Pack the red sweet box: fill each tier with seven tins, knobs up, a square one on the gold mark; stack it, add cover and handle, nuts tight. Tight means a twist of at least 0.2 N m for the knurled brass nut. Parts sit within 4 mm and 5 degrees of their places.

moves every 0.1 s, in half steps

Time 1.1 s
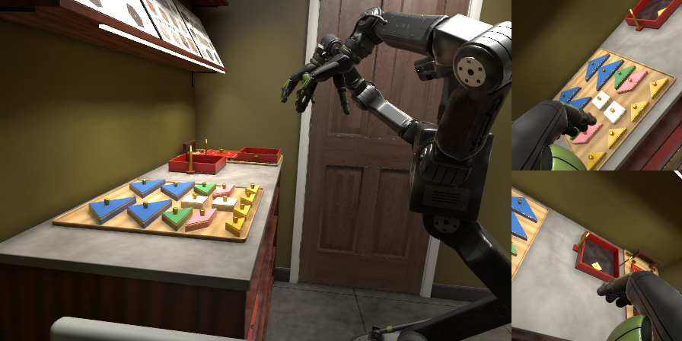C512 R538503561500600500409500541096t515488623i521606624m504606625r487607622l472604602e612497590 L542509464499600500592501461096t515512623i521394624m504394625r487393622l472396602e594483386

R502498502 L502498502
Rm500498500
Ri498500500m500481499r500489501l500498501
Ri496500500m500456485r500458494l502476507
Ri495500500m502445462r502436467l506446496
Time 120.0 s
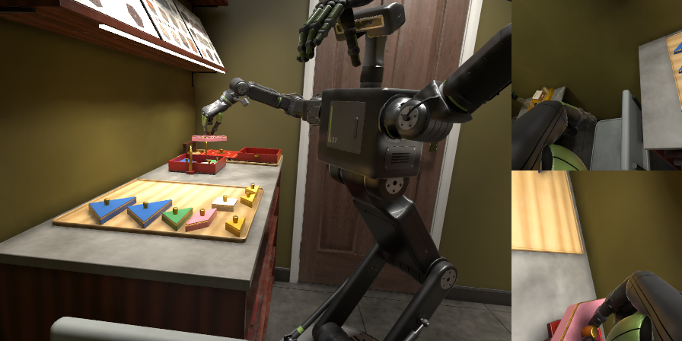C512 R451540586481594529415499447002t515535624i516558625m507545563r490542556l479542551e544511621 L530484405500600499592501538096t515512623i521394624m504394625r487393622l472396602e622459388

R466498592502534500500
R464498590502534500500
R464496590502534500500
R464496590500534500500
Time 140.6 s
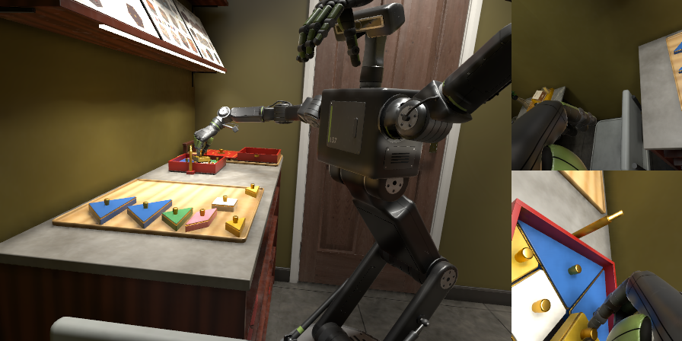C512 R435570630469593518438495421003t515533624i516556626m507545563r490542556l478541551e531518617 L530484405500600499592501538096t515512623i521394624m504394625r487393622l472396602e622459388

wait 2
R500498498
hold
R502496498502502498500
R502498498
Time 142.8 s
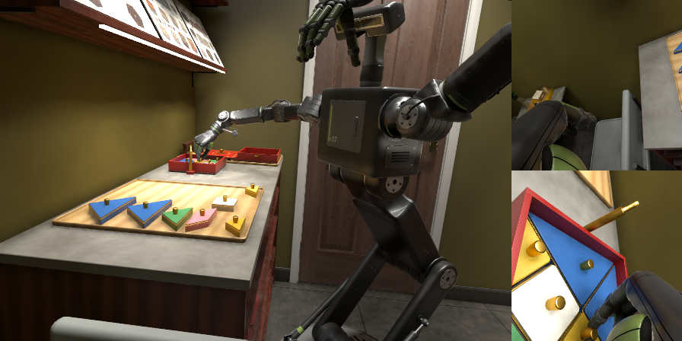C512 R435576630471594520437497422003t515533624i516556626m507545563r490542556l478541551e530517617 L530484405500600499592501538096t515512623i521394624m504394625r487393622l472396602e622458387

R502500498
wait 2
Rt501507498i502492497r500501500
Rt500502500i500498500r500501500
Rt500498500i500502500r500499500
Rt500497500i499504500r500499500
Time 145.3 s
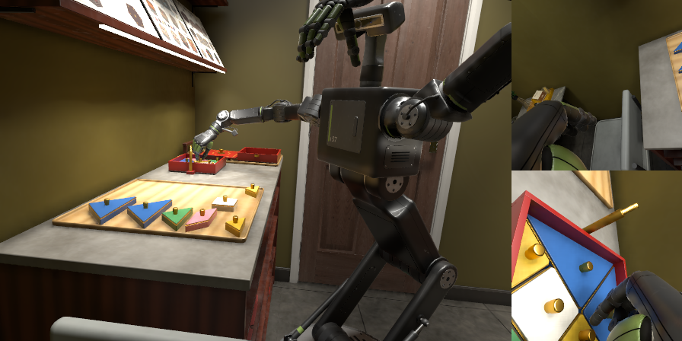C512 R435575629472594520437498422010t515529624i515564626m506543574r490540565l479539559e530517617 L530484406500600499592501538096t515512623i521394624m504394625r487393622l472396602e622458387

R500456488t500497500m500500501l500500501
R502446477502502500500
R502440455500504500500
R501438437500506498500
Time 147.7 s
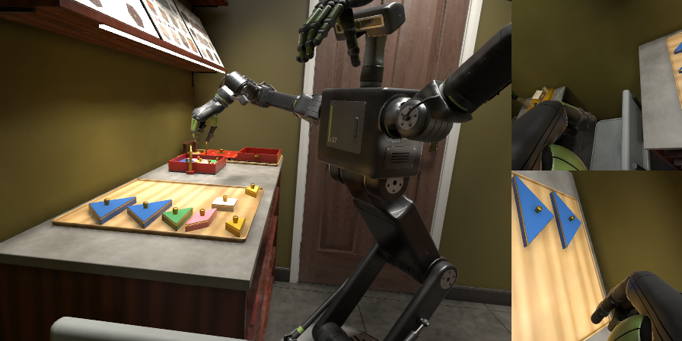C512 R454540524485596524414499449013t515527624i515566626m506543575r490540566l479539560e505500601 L530484405500600499592501538096t515512623i521394624m504394625r487393622l472396602e622459388

R542496409498510498500e443460431
R545498410498510498500e445458423
R547502412500510498500e450464416
R547512414500510498500e453472409
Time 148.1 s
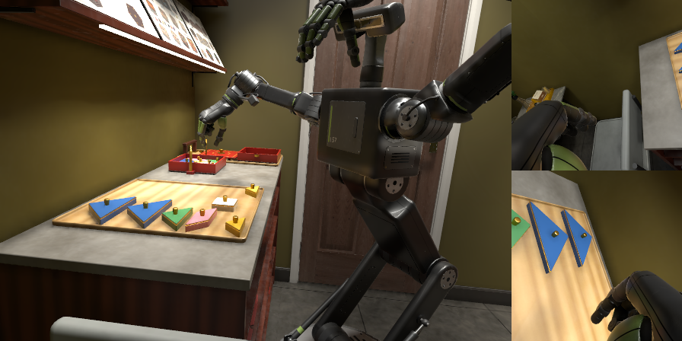C512 R463540507488596524411500455013t515527624i515566626m506543575r490540566l479539560e493492585 L530484405500600499592501538096t515512623i521394624m504394625r487393622l472396602e622459388

R543534425498508500500e458488414
R537558436498506500500
R533574447498506498500
R532576451498506498500
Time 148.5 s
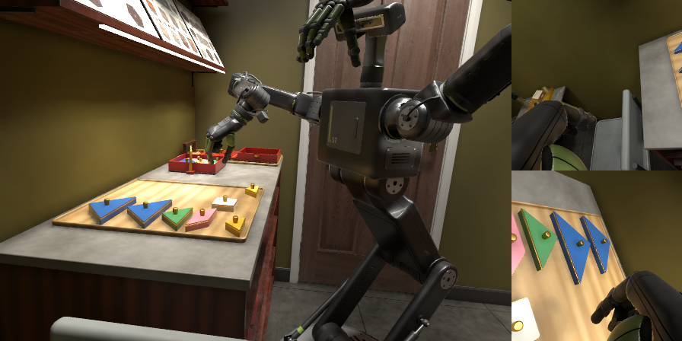C512 R472553491490597524408500461013t515527624i515566626m506543575r490540566l479539560e484493567 L530484405500600499592500538096t515512623i521394624m504394625r487393622l472396602e622459388

R530568456
R528558462498504500500e483524438
R522548474
R515538483500502500500
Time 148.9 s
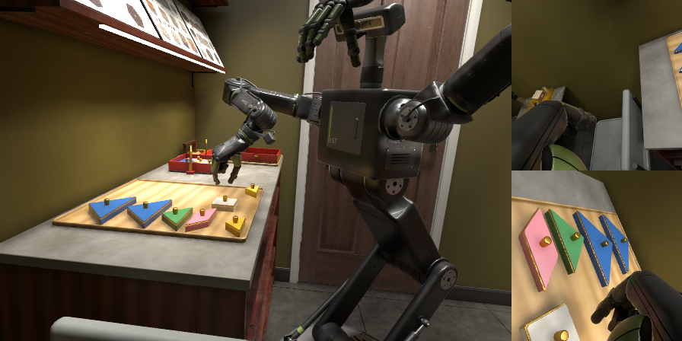C512 R477566484490597524407500463013t515527624i515566626m506543575r490540566l479539560e480499554 L530484405500600499592500538096t515512623i521394624m504394625r487393622l472396602e622459388

R507524493
R504514497
hold
R502500502
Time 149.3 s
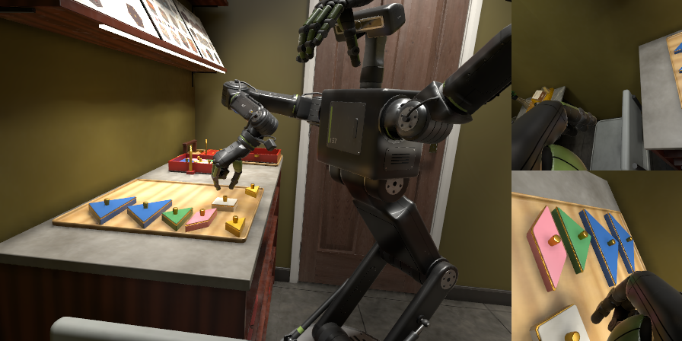C512 R477569483491597524407500463013t515527624i515566626m506543575r490540566l479539560e479501551 L530484405500600499592500538096t515512623i521394624m504394625r487393622l472396602e622459388

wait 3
R503498504
R501498506
R501498506
hold
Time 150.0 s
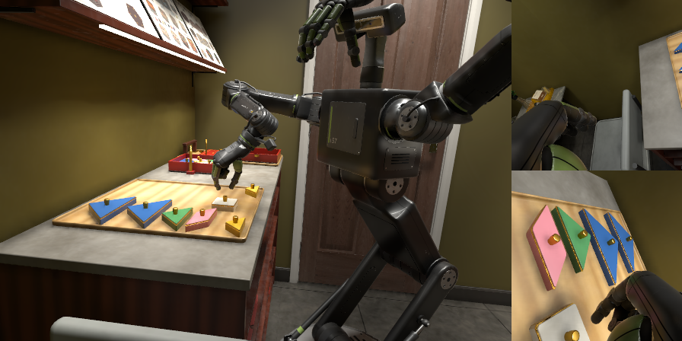C512 R477569483491597524407500463013t515527624i515566626m506543575r490540566l479539560e479501551 L530484405500600499592500538096t515512623i521394624m504394625r487393622l472396602e622459388

hold
R503504504
R503510504
R501516504500502500500
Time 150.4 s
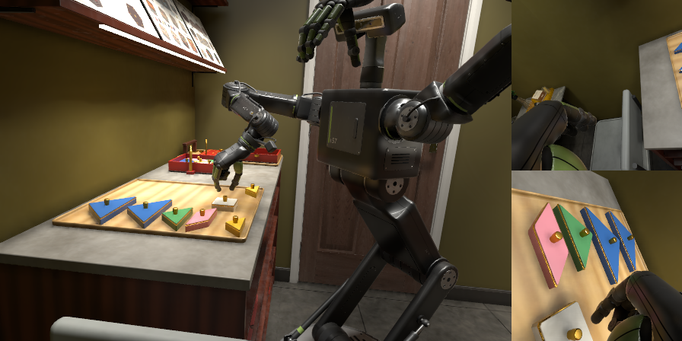C512 R477570483491597524407500463013t515527624i515566626m506543575r490540566l479539560e479502551 L530484405500600499592500538096t515512623i521394624m504394625r487393622l472396602e622459388

R500518502
R500520502
R502522502
R500518502
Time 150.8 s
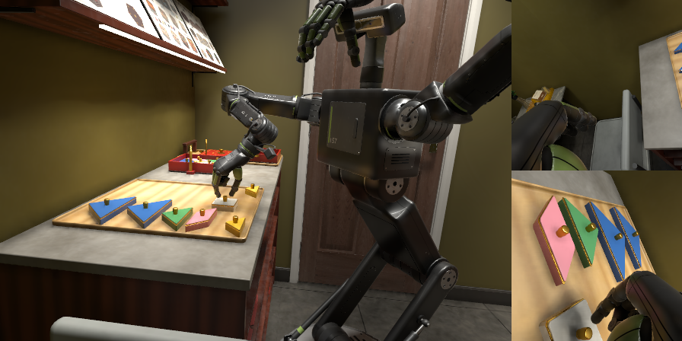C512 R477575483491597524407500464013t515527624i515566626m506543575r490540566l479539560e479505550 L530484405500600499592500538096t515512623i521394624m504394625r487393622l472396602e622459388

R501514504
R501510504
hold
R502500502
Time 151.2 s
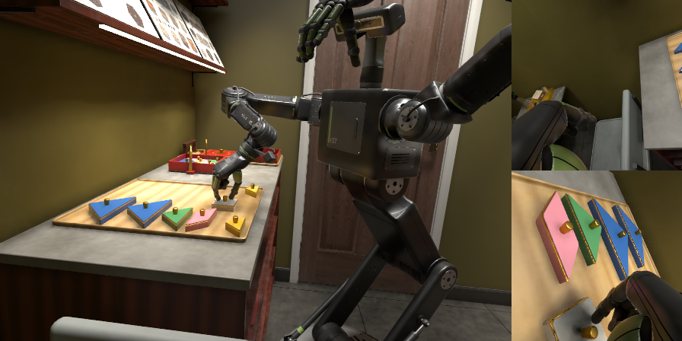C512 R477577484491597524407500464013t515527624i515566626m506543575r490540566l479539560e478507550 L530484405500600499592500538096t515512623i521394624m504394625r487393622l472396602e622459388

hold
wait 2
R500498500
hold
hold
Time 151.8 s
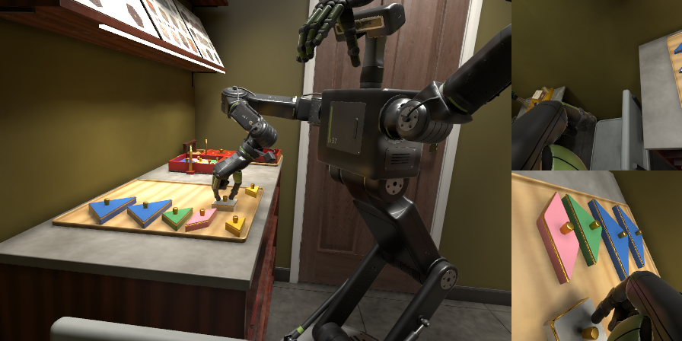C512 R477577483491597524407500464013t515527624i515566626m506543575r490540566l479539560e478507550 L530484405500600499592500538096t515512623i521394624m504394625r487393622l472396602e622459388

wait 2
Rt501506500i501494500
hold
Rt500506500i501493500
Rt500505500i501493500
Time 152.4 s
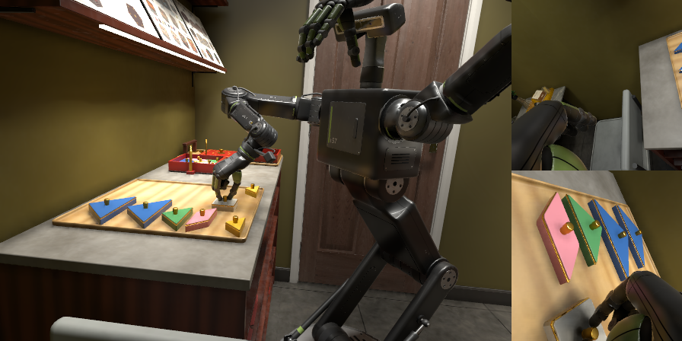C512 R477577483491597524407500464005t515532625i516560626m506543574r490540566l479539560e478507550 L530484405500600499592500538096t515512623i521394624m504394625r487393622l472396602e622459388

Rt500502500i501494500
Rt500499500i501493500
Rt500507498i501492497m500500499r500500499l500500499
Rt501514495i502487494m500500497r500500497l500500497
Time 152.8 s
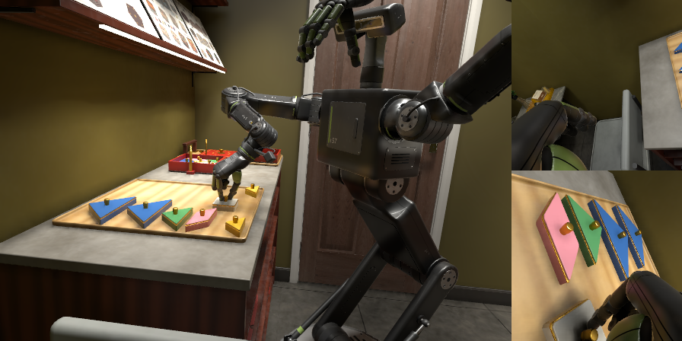C512 R477577483491597524407500464003t515532625i516556626m506543574r490540566l478539559e478507550 L530484405500600499592500538096t515512623i521394624m504394625r487393622l472396602e622459388

Rt502518494i502486493l501500497
Rt501512497i501492497m500500497r500500497
Rt501509498i501493498m500500497r500500497l501501498
Rt501508498m500500497l500500498
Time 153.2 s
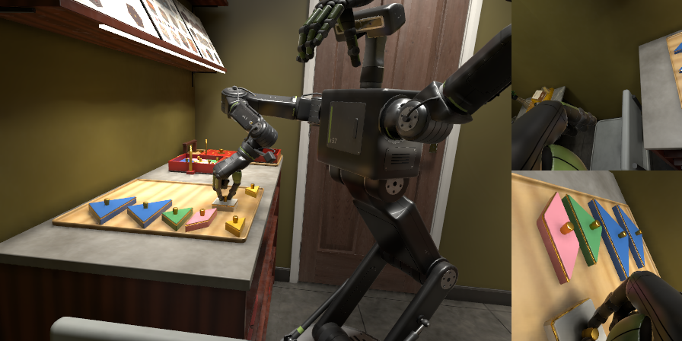C512 R477577483491597524407500464002t515533624i516558626m506544570r490540562l479540556e478507550 L530484405500600499592500538096t515512623i521394624m504394625r487393622l472396602e622459388

Rm500500497r500500497l500500498
Ri501491497m500500497r500500497l500500498
hold
Rm500500497r500501498l500501498
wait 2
Rm500501498r500501499l500501499
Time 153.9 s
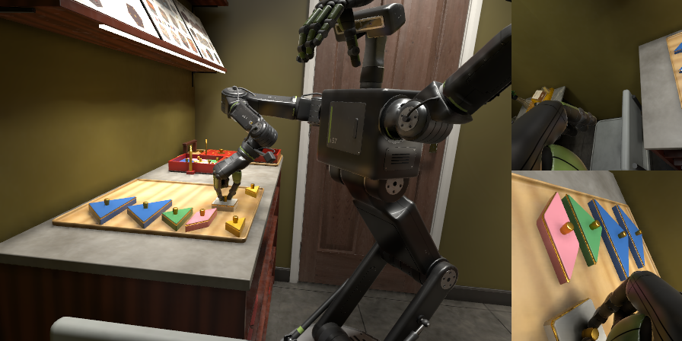C512 R477577483491597524407500464003t515533624i516557626m506545564r490542558l478541552e478507550 L530484405500600499592500538096t515512623i521394624m504394625r487393622l472396602e622459388

hold
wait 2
R502484502e500486502
R502470502e502476502
R499452504498500502500e504470509
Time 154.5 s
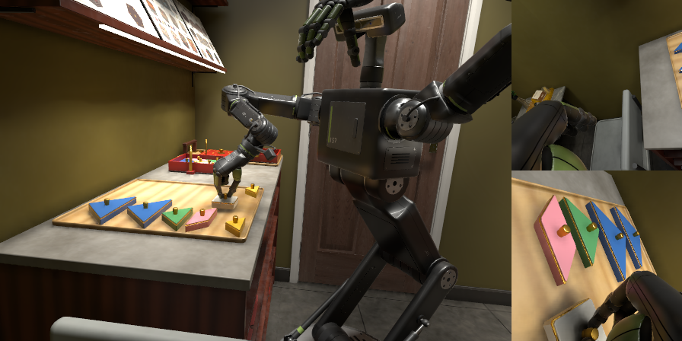C512 R477574483491597524407500464003t515533624i516557626m506545564r490542557l478541552e479504550 L530484405500600499592500538096t515512623i521394624m504394625r487393622l472396602e622459388

R496442513e506468521
R489434530500502500500t501510497i502490497r499501499e512464543
R480432548500506500500t501512496i502488496m500500499l500500499e518464564
R473432564500506500500t501514496i502486495e525470579
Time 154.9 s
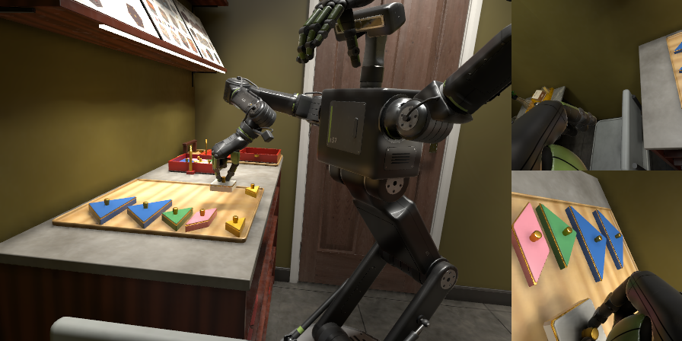C512 R475562489491597524406499466003t515534624i516557626m506545564r490542557l478541552e481497559 L530485405500600499592500538096t515512623i521394624m504394625r487393622l472396602e622459388

R469438575500506500500t501515495i502485494e530478588
R467458585500508500500t501516494i503483493e536492595
R466478594500510500500t501517494i503482493e542508598
R467490598500510500500t502517494i503483493e548518595
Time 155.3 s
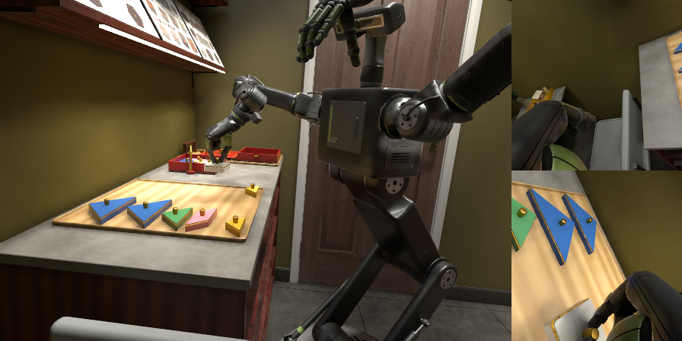C512 R467552507492597524404499471002t515534624i516557626m506545563r489543556l478541551e489495579 L530484405500600499592500538096t515512623i521394624m504394625r487393622l472396602e622459388

R469496599500510500500e554524592
R473498598502510500500
R476500600502510500500
R477500598500510500500
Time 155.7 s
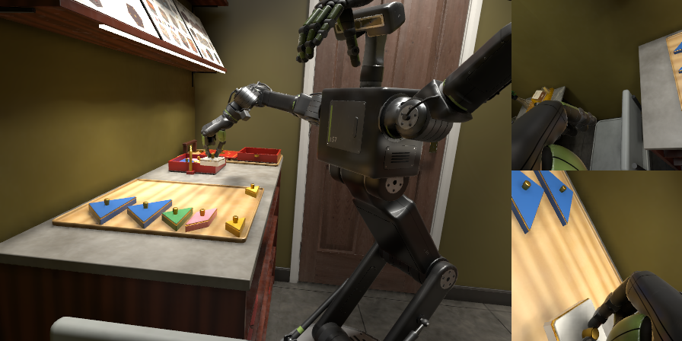C512 R461552528494597525402500478002t515534624i516557626m506545563r489543556l478541551e501501598 L530484405500600499592500538096t515512623i521394624m504394625r487393622l472396602e622459387

R480498599500510502500
R484498599500510502500
R486498598500510500500
R490498599502512500500
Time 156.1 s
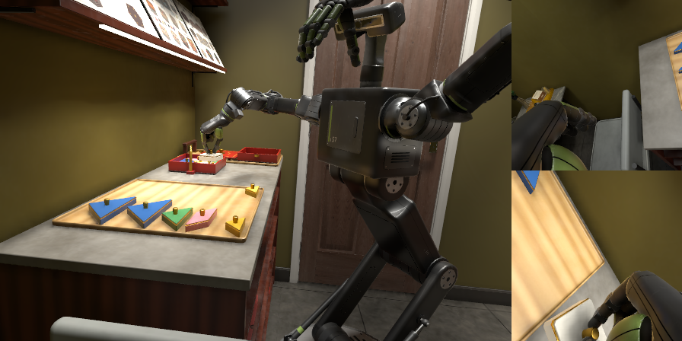C512 R457552550496597525401499486002t515534624i516557626m506545563r489543556l478541551e517509611 L530484405500600499592501538096t515512623i521394624m504394625r487393622l472396602e622459387

R492498601502512500500
R496498602500510500500e573538531
R498496602500510500500e572540525
R504496601500510500500e566538518
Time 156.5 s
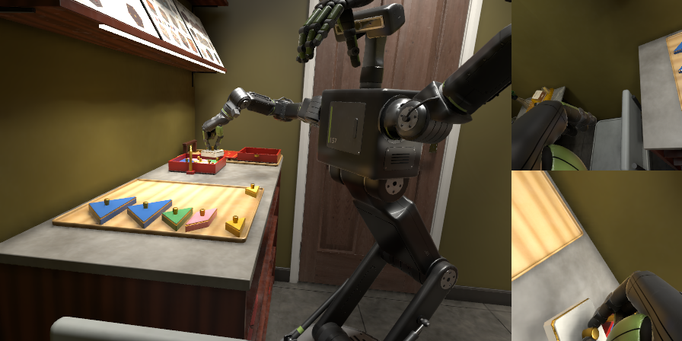C512 R456552572498597525400500494002t515534624i516557626m506545563r489543556l478541551e533517618 L530484405500600499592500538096t515512623i521394624m504394625r487393622l472396602e622459388

R508496598500512502500
R512500599502512500500
R514498599502512500500
R518498598500510500500
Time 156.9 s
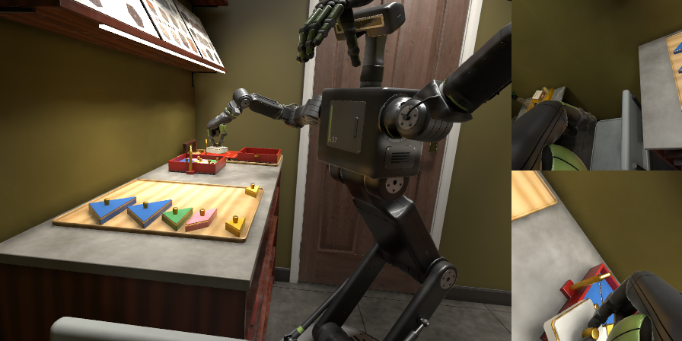C512 R458552591500597525400500501002t515534624i516557626m506545563r489543556l478541551e546523621 L530484405500600499592501538096t515512623i521394624m504394625r487393622l472396602e622459387

R522498598500510500500e553528500
R526498597502512500500e547528500
R528498595502512500500e544522498
R532498594502512500500e544520496
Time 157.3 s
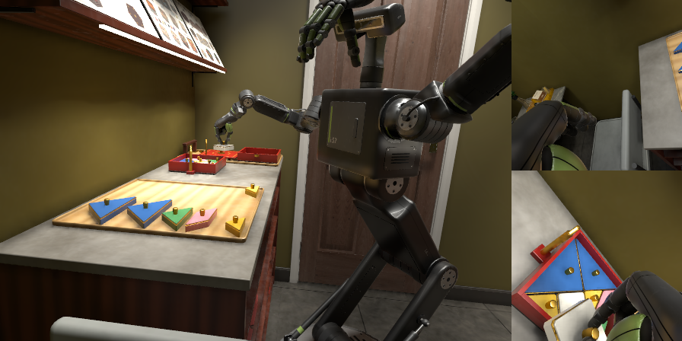C512 R464553615503597525401500511002t515534624i516557625m506545563r489543556l478541551e557528621 L530484405500600499592501538096t515512623i521394624m504394625r487393622l472396602e622459388

R535496593500510502500e542516494
R539500590500510500500e540514495
R543498590502510500500e534512496
R545496587502512500500e531510494
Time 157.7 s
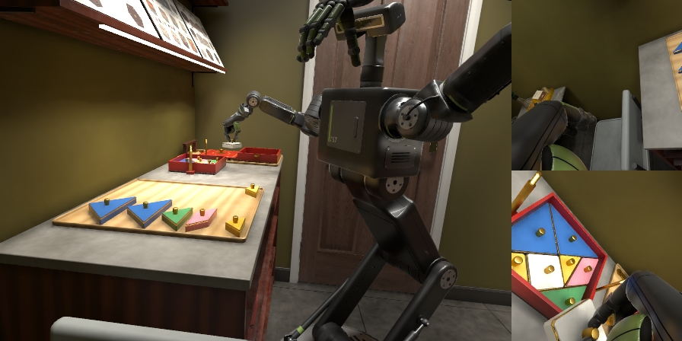C512 R473553636504597525402500518002t515534624i516557625m506545563r489543556l478541551e565531619 L530484406500600499592501538096t515512623i521394624m504394625r487393622l472396602e622459388

R548498585500512500500e530510495
R550498582500510500500e528506495
R554500582502510500500e525506493
R556496581502510500500e521502494
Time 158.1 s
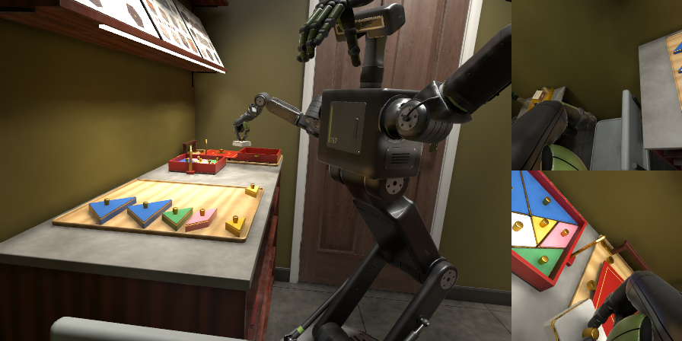C512 R484553655506597524403500526002t515534624i516557625m506545563r489543556l478541551e571533618 L530484406500600499592501538096t515512623i521394624m504394625r487393622l472396602e622459388

R557498579502510500500e520500496
R559498577502510500500e518500497
R563498576502510500500e516498497
R565498576500510500500e514496497
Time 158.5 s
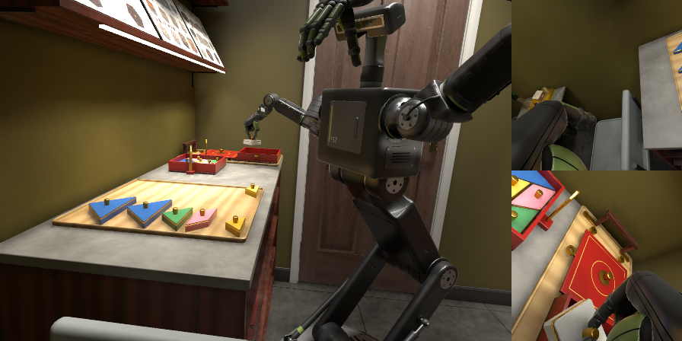C512 R497553672508597524406499533002t515534624i516557625m506545563r489543556l478541551e575533617 L530484406500600499592501538096t515512623i521394624m504394625r487393622l472396602e622459387

R566498573500510500500e510494500
R568504569502510500500e508494501
R565514565502508500500
R552530551502506500500
